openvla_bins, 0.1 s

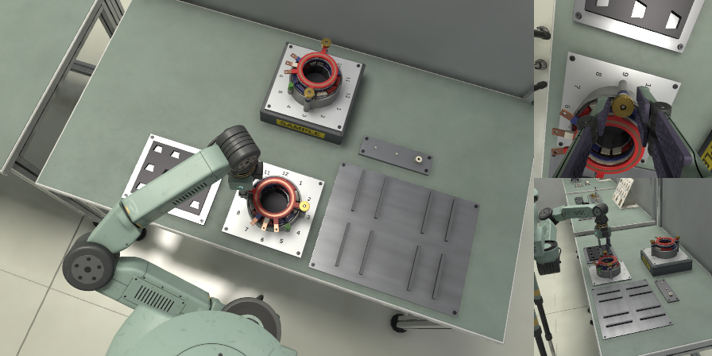R -55 18 1128, 1 31 95, 6 -95 31, 32. Base. Camera 1193, 0 -31 -95

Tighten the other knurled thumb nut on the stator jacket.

128 128 128 128 128 127 39 128 128 128
